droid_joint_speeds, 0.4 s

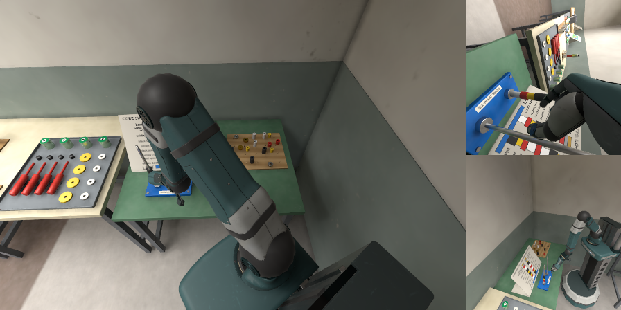R joints -12 40 133 -45 -54, 549 83 905, 51 -39 -77, 61 79 1, 23, tips 15 21 125, 15 73 125, 7 44 73. Torso joints 700. Base. Head -36 52. Camera 1 129 1645, 50 -36 -78, -58 -81 0

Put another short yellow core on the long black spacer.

[0.43, 0.01, 0.29, -0.29, -0.01, 0.77, 0.000, 0.000, 0.000, 0.000, 0.000, 0.000, 0.000, 0.000, 0.000, 0.000, 0.000, 0.000, 0.000, 0.00, 0.00]
